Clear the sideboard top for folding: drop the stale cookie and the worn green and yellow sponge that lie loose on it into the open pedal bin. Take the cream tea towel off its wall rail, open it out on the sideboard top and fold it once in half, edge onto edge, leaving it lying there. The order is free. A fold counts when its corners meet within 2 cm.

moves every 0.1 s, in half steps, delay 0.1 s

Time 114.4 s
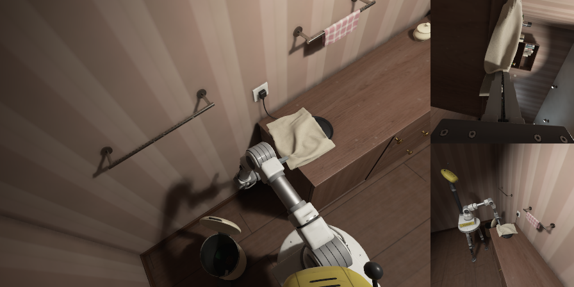C556 R523789396589512544507401513002e495701355

R492500497499500518500
R483498493499500526500
R476500488499500530500
R463500491499498530500
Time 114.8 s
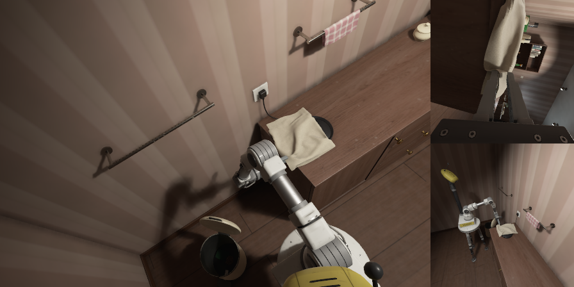C556 R521789395586524544520403514016e498693355

R455498502501496529500
R445496523506492521500e505480495
R441492544512488514500e494498497
R441492561514486511500
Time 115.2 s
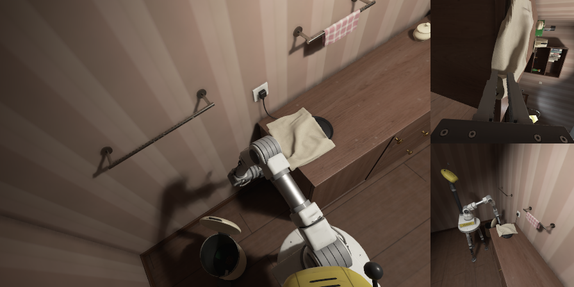C556 R511788397579538548536408512016e499689354

R446492566516486511500
R457494570514488511500
R467494571514488511500
R475494573514488513500
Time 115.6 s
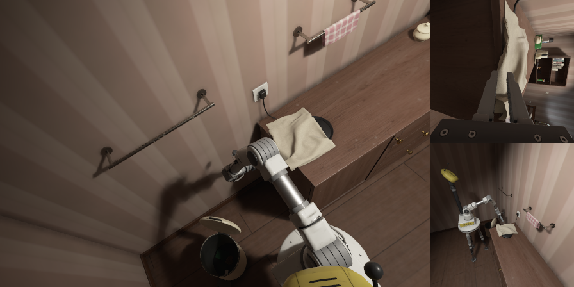C556 R501787411572538559542410506016e497691353

R477494571514488513500
R484496556510492510500
R489498539507494505500
R495498519
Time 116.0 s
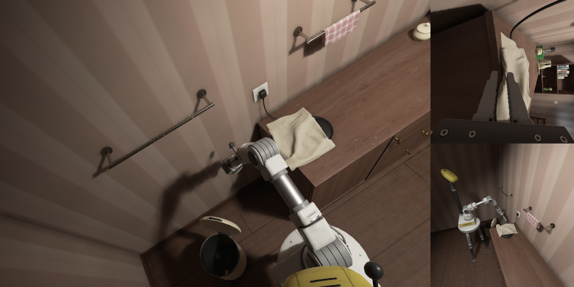C556 R497786423565537566548413502016e498692354

hold
hold
hold
R504494503492498509530
R507488507484494520500
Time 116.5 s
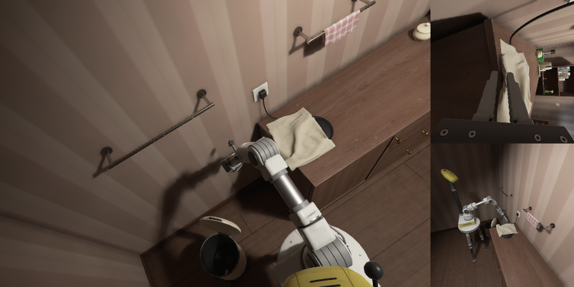C556 R497786425564538567549413502016e499691354

R514480513476492530500
R514478515471492538500
R516474515466492541500e608426497
R514476515466490543500
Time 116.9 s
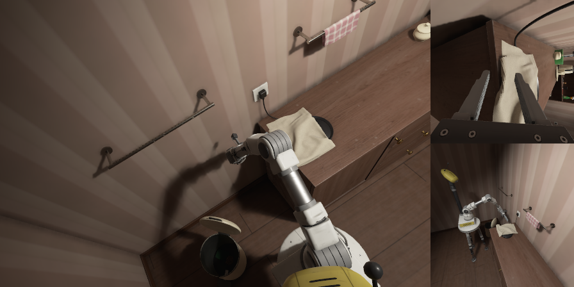C556 R499782427550561561566427519046e515677354

R517484519466488543500
R519492522466488543500
R522502526466490543500
R523512529466490543500
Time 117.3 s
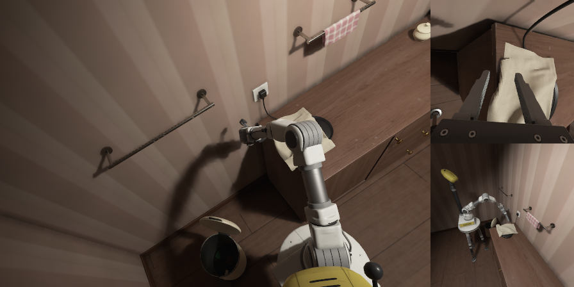C556 R503779431524585547581456538046e537671354

R521520528468490543500
R520524524471490539500
R515528517481494527500
R508534510
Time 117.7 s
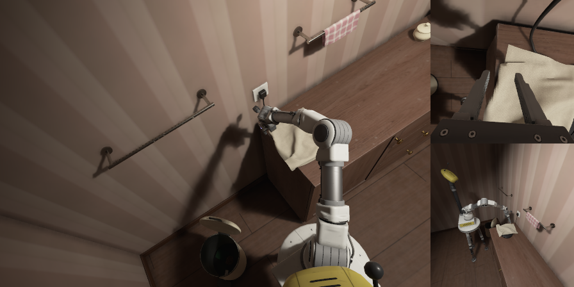C556 R507783436497596528586488549046e555682358

R503534505
R504534501
R508524503
R511516506
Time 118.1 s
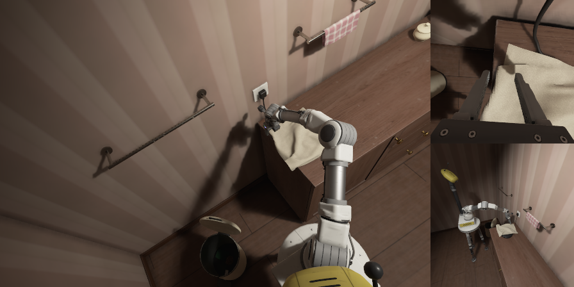C556 R508788437494596527586491550046e556686360

R513506508
R511502506
hold
hold
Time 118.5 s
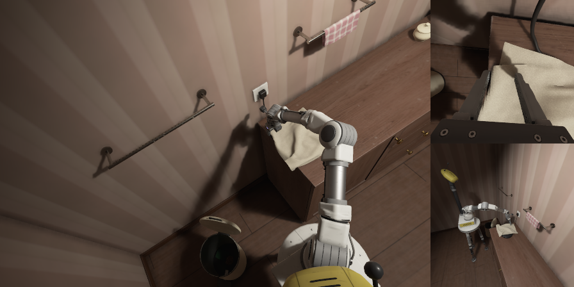C556 R510790438494596527586491550046e557687360

hold
R500500500500500500460
R502500500500500500460
R502500502500500500460
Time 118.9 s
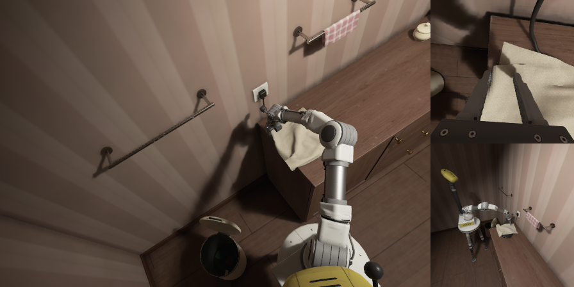C556 R510790438494596527586491550026e557687360

R502500502
R502500500
R502500500
R502498500
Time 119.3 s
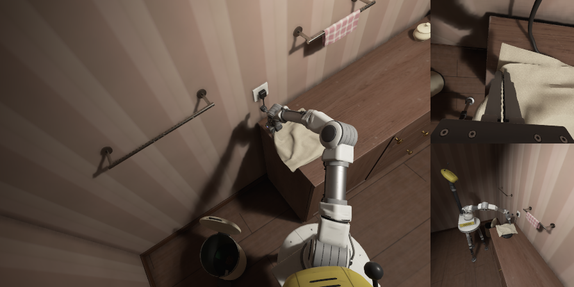C556 R511790439494596527586491550003e557687360

R500496502
R500490502502500502500
R498486502505498505500
R500486502505498507500
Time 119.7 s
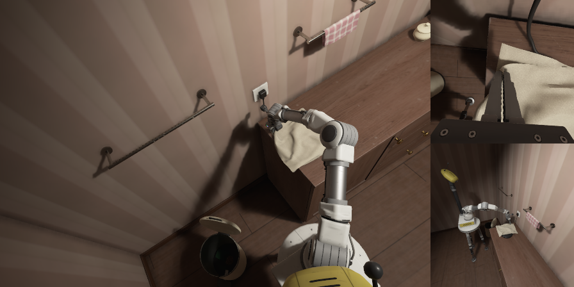C556 R511789439493596527586492550003e557687360

R498488502505500505500
R498494502
hold
hold
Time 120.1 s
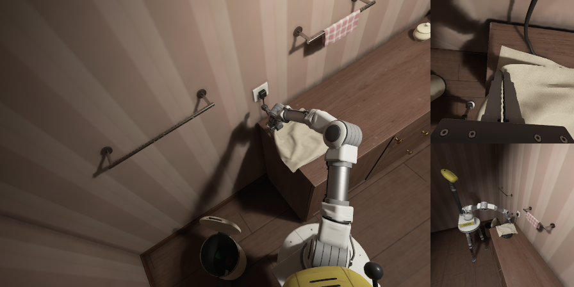C556 R510787439490595530586493550003e559685359

R499498508502500502500
R496498513506502503500
R494498521509504506500
R490496525511504506500
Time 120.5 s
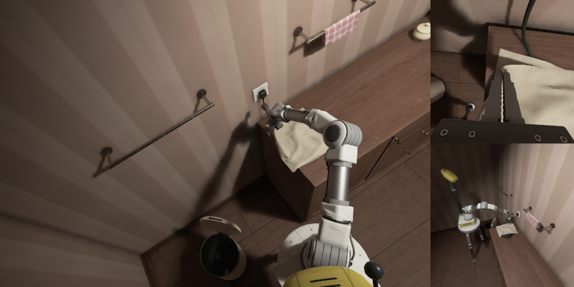C556 R510787442489594534587493549003e559685359

R491498527509506506500
R491502527509504504500
R491504527508504503500
R492506523508504503500
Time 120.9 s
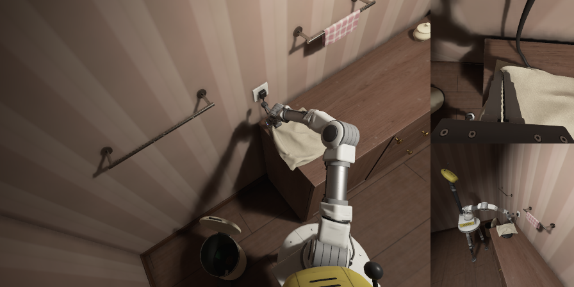C556 R508787447487591540589493546003e557687360

R495510517506502503500
R498514514504502503500
R499512508
R498510502
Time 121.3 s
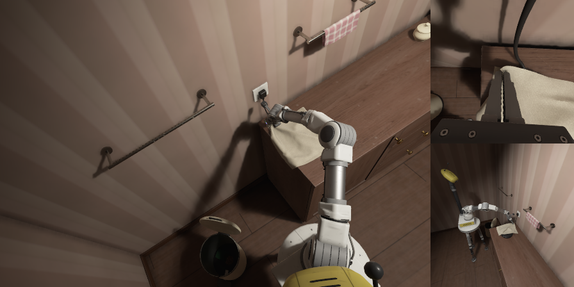C556 R507789450486590542590493544003e556689361

hold
hold
R500500500
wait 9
R500498500500500500540
R500492500500500500540
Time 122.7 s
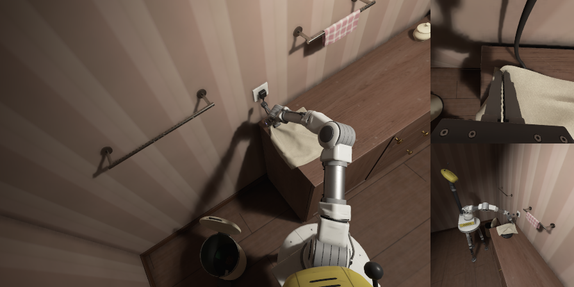C556 R507790450486590542590493544003e556689361

R501472496500500500540
R501454492500500498540
R501444482499502494533
R499446469498506486500
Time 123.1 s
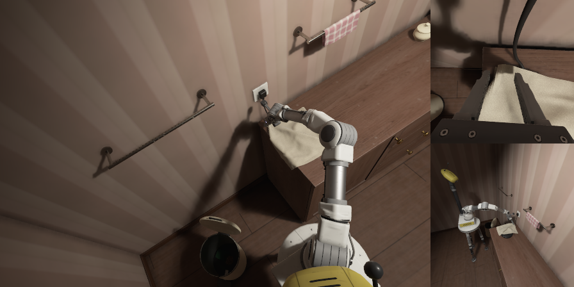C556 R507785449486590542590493544052e557686360

R495454448497512473500
R494462432495520459500
R494468422495524450500
R495472416495524448500
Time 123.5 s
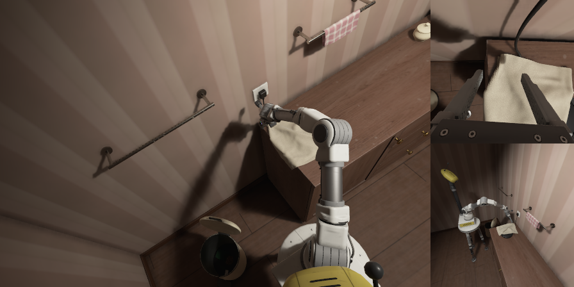C556 R506774438510591540590474535070e541670354

R496482410495524450500e413484487
R494492406494524452500e416498491
R493500403494522452500e416510495
R492504407494522454500
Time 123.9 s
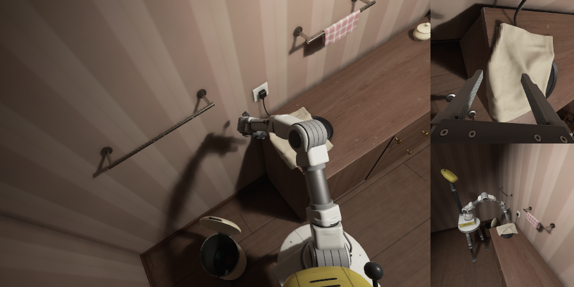C556 R505771420545583533581447523070e525668351

R493504424496518463500
R495504448496512475500
R499502473498506487500
R500502490
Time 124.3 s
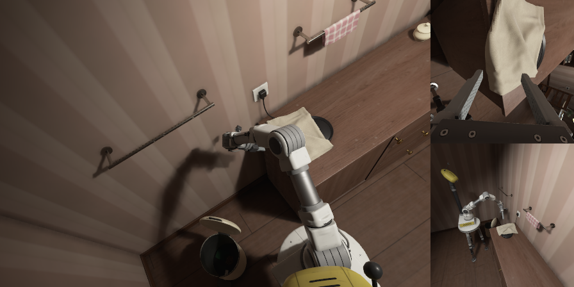C556 R504772406565571525570430516070e515672351

hold
hold
R500500500
R509500504495496503482
R525500508490490508500
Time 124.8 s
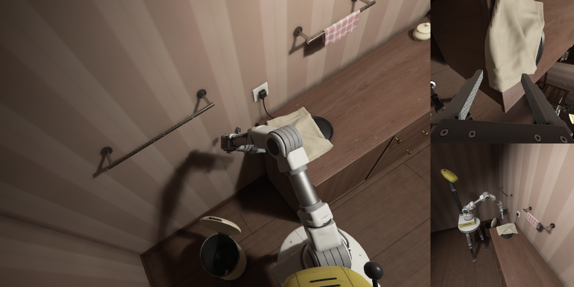C556 R504772406566571525569430516070e515671351

R544500514485482518500
R562498519479474525500
R573498521474468530500
R575498521472466530500
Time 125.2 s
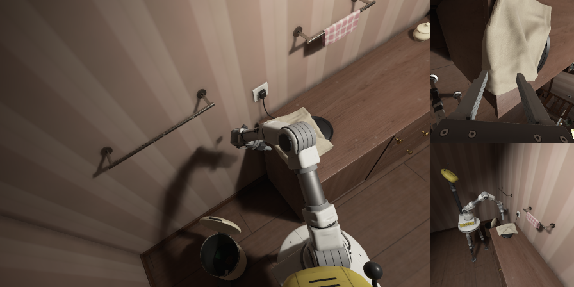C556 R512772408555580525573439531052e526666350

R573500521472466530500
R573500521472466532500
R573502521474468530500
R575504521477470528500
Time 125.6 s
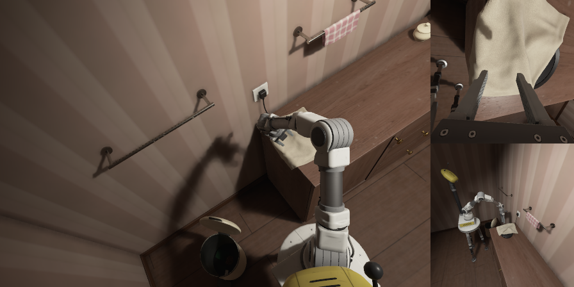C556 R529772413529594517572467561052e554662346

R571510521477472526500
R570514518480474523500
R566518518482478519500
R566520518485480518500
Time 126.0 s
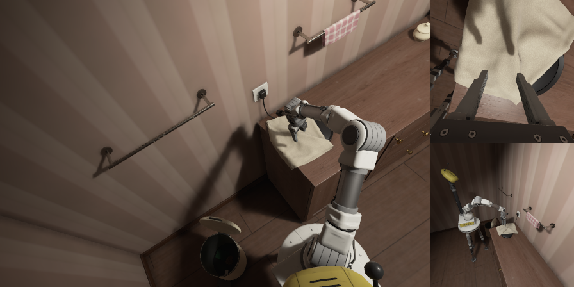C556 R543774417510599506563489577052e571671346

R562524517485480518500
R551530513487484514500
R535536508492488511500
R519536505
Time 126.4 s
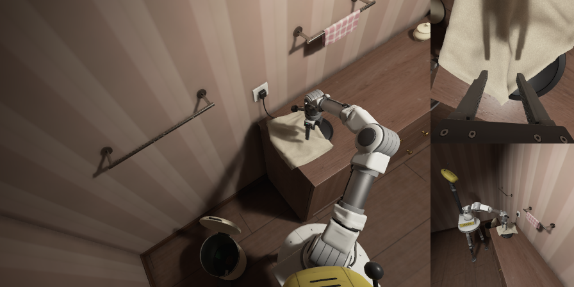C556 R554779420498600497554504584052e580682348

R508532501
R500524500
R500514500
hold
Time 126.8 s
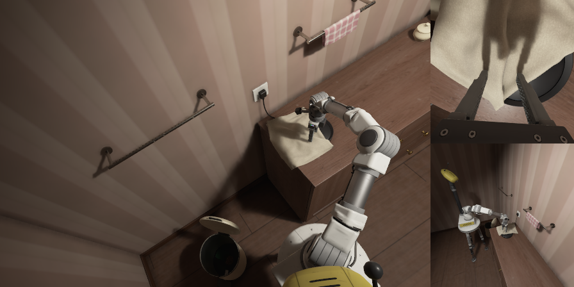C556 R556784420497600496552505585052e581685349

hold
hold
R500502500498500500460
R500504500500500500460
R500504500502500498460
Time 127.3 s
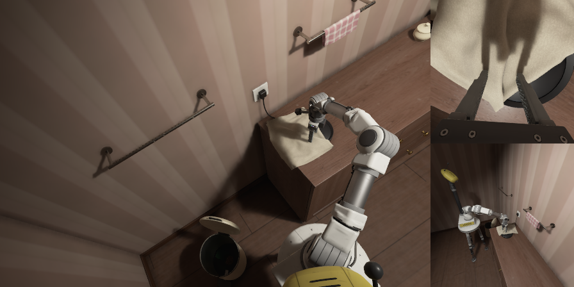C556 R556785420497600495552505585038e581685349

R502502500507500497469
R502502500505500497500
hold
hold
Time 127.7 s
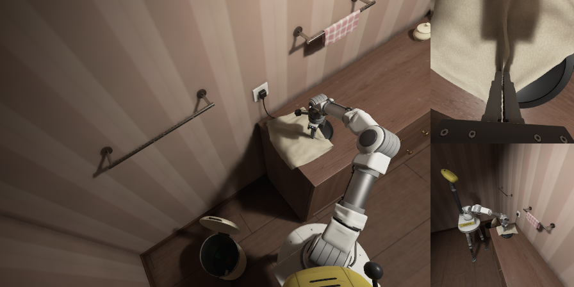C556 R556786420499600498553502585002e581684349

R500496502
R502490500
R506484501
R512480502
